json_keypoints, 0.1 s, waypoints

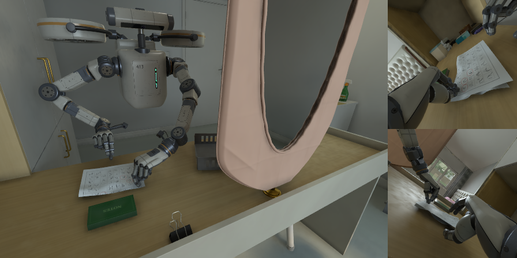R 329 -230 54, 71 -1 -70, 70 -1 71, 47, tips 15 16 124, 24 77 125, 7 78 125, -10 40 66, -21 39 60. L 510 -152 16, 9 -38 -92, -21 90 -39, 0, tips 15 -44 124, 25 -48 125, 6 -49 126, -10 -43 56, -22 -42 51. Camera 1089 -229 438, -83 43 -36, 45 89 2
{"right": {"points": [244.0, -228.5, 138.5, 305.9, -229.2, 30.4, 352.8, -229.9, 77.9], "thumb": [15.3, 16.1, 124.2], "index": [23.8, 77.4, 125.4], "middle": [6.6, 78.3, 125.0], "ring": [-9.5, 40.4, 66.0], "little": [-20.9, 38.6, 59.7]}, "left": {"points": [499.8, -106.4, 126.6, 508.4, -142.6, 12.1, 512.5, -160.6, 19.8], "thumb": [14.8, -44.2, 124.1], "index": [25.0, -47.9, 125.0], "middle": [5.9, -49.1, 126.5], "ring": [-9.8, -42.6, 56.1], "little": [-21.8, -41.5, 50.8]}}

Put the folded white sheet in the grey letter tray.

{"right": {"points": [250.3, -233.9, 136.5, 312.2, -234.6, 28.5, 359.0, -235.3, 75.8], "thumb": [14.9, 15.6, 124.2], "index": [23.9, 77.3, 125.4], "middle": [6.6, 78.6, 125.0], "ring": [-9.7, 40.5, 65.4], "little": [-21.0, 39.2, 59.5]}, "left": {"points": [499.7, -105.5, 125.5, 508.3, -142.5, 11.3, 512.6, -160.4, 19.1], "thumb": [15.6, -54.1, 120.4], "index": [22.2, -41.5, 122.8], "middle": [5.3, -41.2, 122.3], "ring": [-9.9, -42.7, 56.0], "little": [-21.5, -41.5, 50.7]}}
